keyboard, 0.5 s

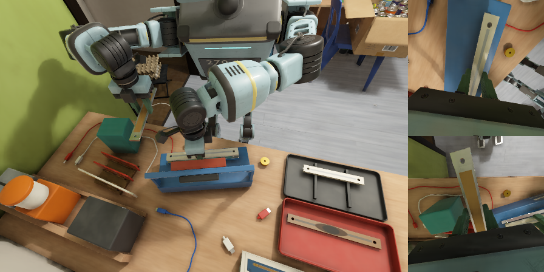R -252 452 427, 0 100 0, 100 0 -9, 31. L -72 519 287, 0 100 0, -3 0 100, 23. Camera 624, -9 82 56, 99 11 0

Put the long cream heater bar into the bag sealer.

R> x11 L> f3 x11
